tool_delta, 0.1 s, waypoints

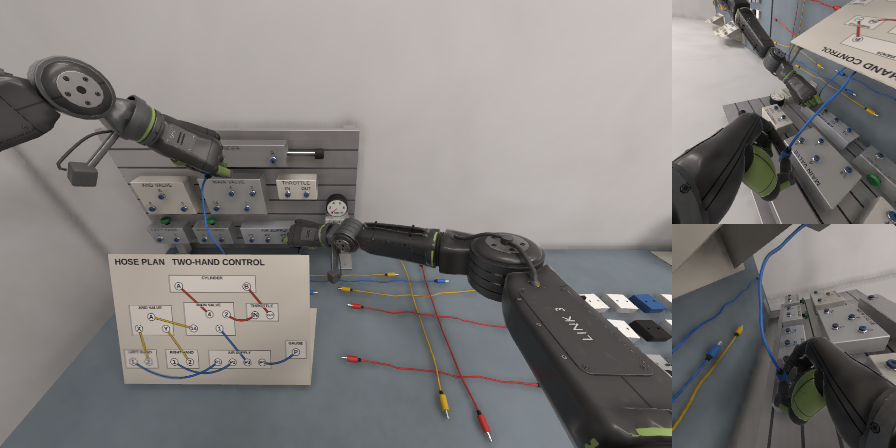R -113 469 516, -22 73 64, -96 -26 -4, 2, tips 16 34 106, 19 58 109, 7 45 63, -10 43 56, -21 42 51. L -265 207 453, -18 68 71, -97 -26 1, 4, tips 17 -32 107, 19 -56 108, 7 -45 63, -10 -43 56, -22 -42 51. Base. Head 0 37. Camera 1450, 0 61 79, 100 0 0

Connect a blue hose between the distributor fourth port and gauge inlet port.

R500499500500499499498t500502499i500498498m500500500r499500500l499500499 L500500500500500500497t499498499i501506497m500501501r500501501l501501501 B500500500 E496500
